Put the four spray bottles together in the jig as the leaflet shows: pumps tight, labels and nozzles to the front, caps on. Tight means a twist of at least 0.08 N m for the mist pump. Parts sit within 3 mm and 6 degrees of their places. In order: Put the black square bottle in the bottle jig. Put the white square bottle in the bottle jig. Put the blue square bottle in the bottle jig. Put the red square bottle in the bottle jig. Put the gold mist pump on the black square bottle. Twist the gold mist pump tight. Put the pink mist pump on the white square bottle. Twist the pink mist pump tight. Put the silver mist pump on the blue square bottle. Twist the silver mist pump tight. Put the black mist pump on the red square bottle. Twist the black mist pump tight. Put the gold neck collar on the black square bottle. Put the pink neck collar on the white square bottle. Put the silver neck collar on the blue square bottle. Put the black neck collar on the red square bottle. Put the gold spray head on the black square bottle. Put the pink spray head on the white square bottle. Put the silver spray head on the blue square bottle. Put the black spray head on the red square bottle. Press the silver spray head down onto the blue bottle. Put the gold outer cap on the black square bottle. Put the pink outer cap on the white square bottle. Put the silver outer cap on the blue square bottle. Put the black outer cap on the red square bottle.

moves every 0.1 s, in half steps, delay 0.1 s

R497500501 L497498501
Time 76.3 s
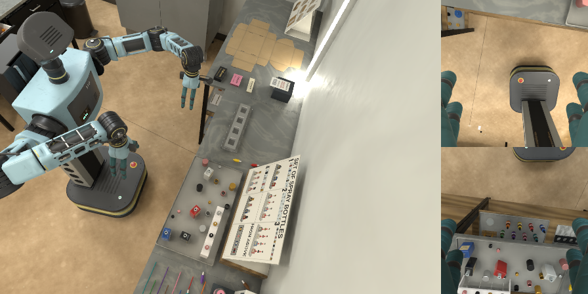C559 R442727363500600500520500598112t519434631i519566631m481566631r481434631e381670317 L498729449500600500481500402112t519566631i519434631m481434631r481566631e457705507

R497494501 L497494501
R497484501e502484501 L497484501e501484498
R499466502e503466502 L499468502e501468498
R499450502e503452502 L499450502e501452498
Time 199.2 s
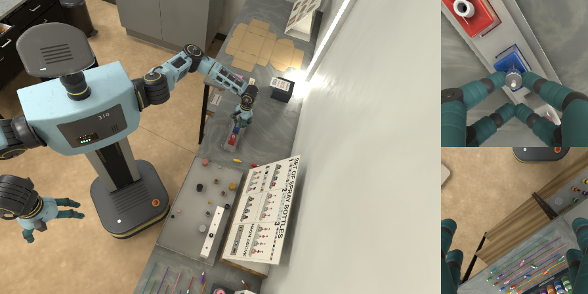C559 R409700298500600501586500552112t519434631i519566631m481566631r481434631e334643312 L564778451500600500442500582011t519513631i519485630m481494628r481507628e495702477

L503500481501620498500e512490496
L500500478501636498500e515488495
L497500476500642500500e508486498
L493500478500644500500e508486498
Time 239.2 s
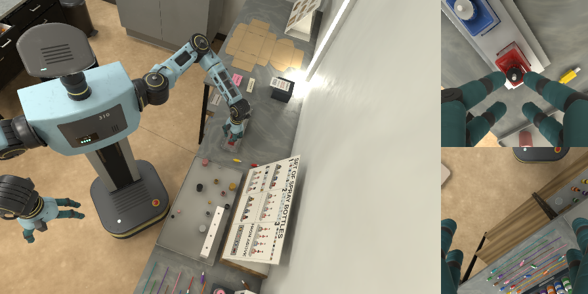C559 R410700298500600501586500552112t519434631i519566631m481566631r481434631e334643312 L551775427500600500566500425016t519516631i519484631m481484631r481516631e501687476

L519498493500362500500e513508492
L519498496500362500500e513508492
L519498503501362498500e510510492
L518498505501364498500e505512496
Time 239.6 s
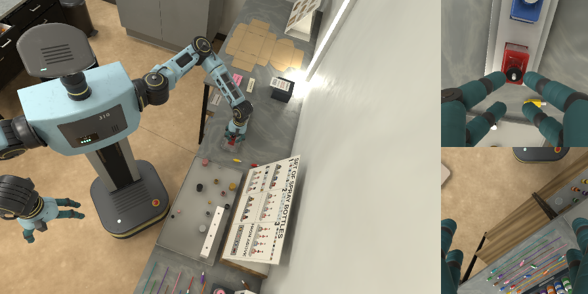C559 R410700298500600501586500552112t519434631i519566631m481566631r481434631e334643312 L554775426500600500600500496016t519516631i519484631m481484631r481516631e503689474

L516498508500380500500
L512500508500402500500
L507498507500436500500
L502498504
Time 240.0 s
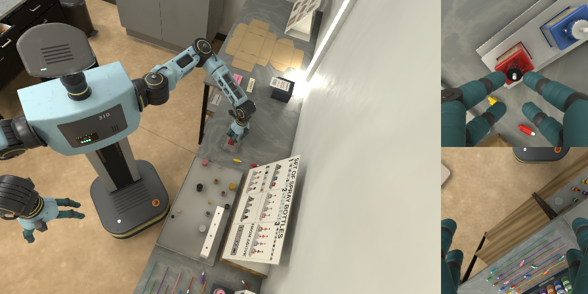C559 R410700298500600501586500552112t519434631i519566631m481566631r481434631e334643312 L557775427500600500578500563016t519516631i519484631m481484631r481516631e504690473

hold
hold
hold
hold
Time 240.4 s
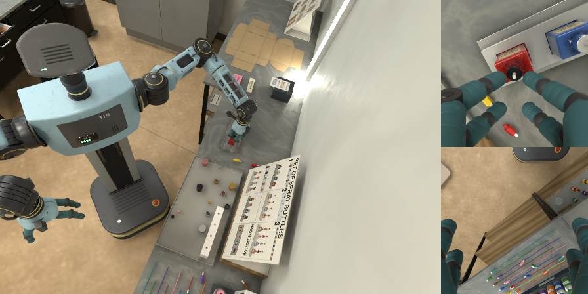C559 R410700298500600501586500552112t519434631i519566631m481566631r481434631e334643312 L558775427500600500568500573016t519516631i519484631m481484631r481516631e504690473

L497502501t500494500i500505500m500505500r500496500
L497504501
L497504501i500505500m500505500r500496500
Li500503500m500504500r500496500
Lt500495498i500505498m500505498r500495498
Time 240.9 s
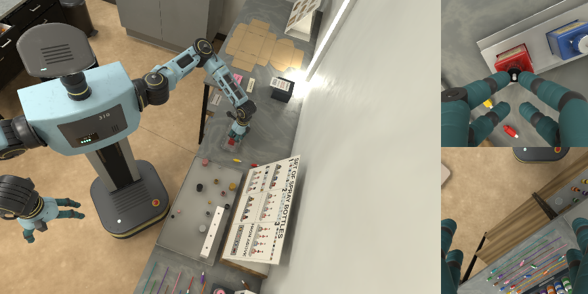C559 R410700298500600501586500552112t519434631i519566631m481566631r481434631e334643312 L558776427500600500568500573006t519511631i519488631m481488631r481512631e505690473

L497502501t500493497i500508496m500507496r500493497
L497510501i500509496m500507496r500493497
L497520501498504499500t500494498i500508497m500507498r500494498
L494522498498526499500t500494498i500509497m500506498r500494498
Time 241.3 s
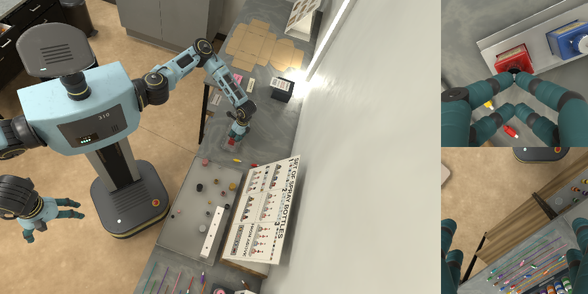C559 R409700298500600501586500552112t519434631i519566631m481566631r481434631e334643312 L558776427500600500568500573000t519508630i519491629m481494628r481507629e505690473

L491522496500554500500t500493497i500510496m500507497r500493497e500504500
L486522493500586500500t500492497i500511495m500508496r500492496e500502500
L483522493499612502500e495500504
L478522497499628502500t500490497i500512495m500510496r500491496e495496504
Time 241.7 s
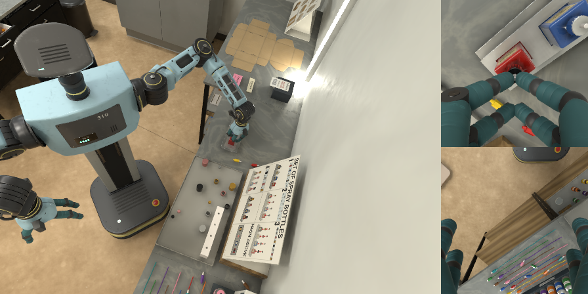C559 R409700298500600501586499552112t519434631i519566631m481566631r481434631e334643312 L557776426501600501589499546000t519508630i519492629m481495629r481507629e505690473

L476522501497634501500i500513495m500510495r500490495e491496506
L478522505497636501500e491494506
L477522509498636503500e490488508
L480522513498636503500e491490506
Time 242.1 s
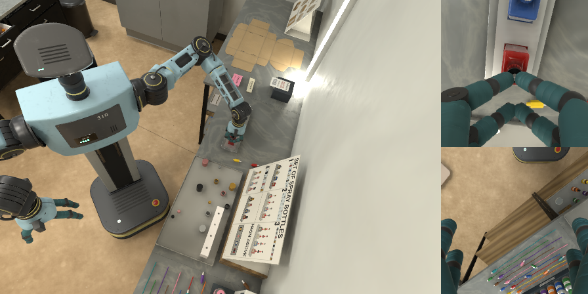C559 R409700298500600501586499552112t519434631i519566631m481566631r481434631e334643312 L553776426502600501596499472000t519508630i519492629m481495629r481506629e504689474

L482522517498636503500e490490508
L485522519498636503500t500491497i500513495m500509496r500491496e488490507
L490522522499636504500e492490504
L493522524499638504500t500492497i500512495m500508496r500492496e492492504
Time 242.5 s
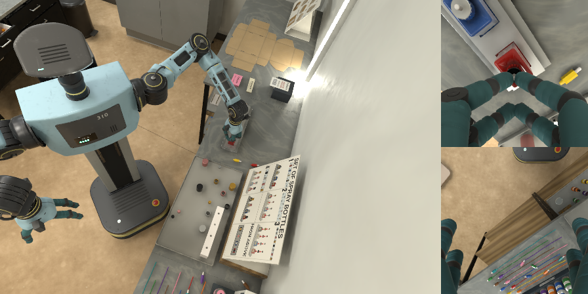C559 R408700298500600501586499552112t519434631i519566631m481566631r481434631e334643312 L550776428503600501548499412000t519508630i519491629m481495629r481507629e501687475

L498522525501638506500i500511496m500507497r500493497e496492502
L503522524501638506500t500493498e500496500
L508522524501636506500e504492498
L512522522501636506500e508496496
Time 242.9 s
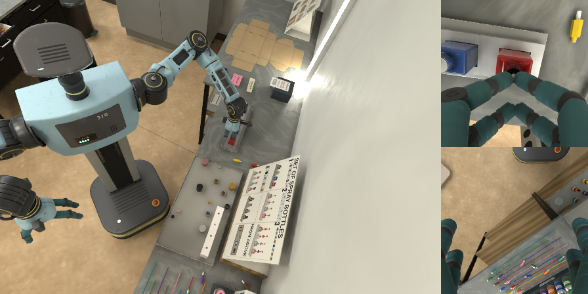C559 R408700298500600501586499552112t519434631i519566631m481566631r481434631e334643312 L549776432503600500471501404000t519507629i519490629m481495629r481507629e499685476

L516522520502634504500e512496493
L516522515502620504500e515500491
L515522510502598504500t500495498i500510496m500506497r500494497e515500491
L511522505504564505500i500510497r500495498
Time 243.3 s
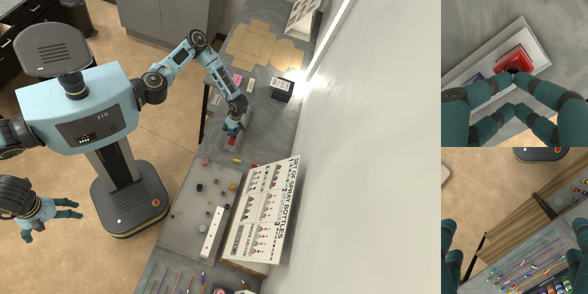C559 R408700298500600501586499552112t519434631i519566631m481566631r481434631e334643312 L551776435502600499414501448000t519507630i519490629m481495629r481507629e499684477

Lm500505498
Lt500494498i500511497m500507497r500493497
Lt500493498i500513496m500508496r500492496
hold
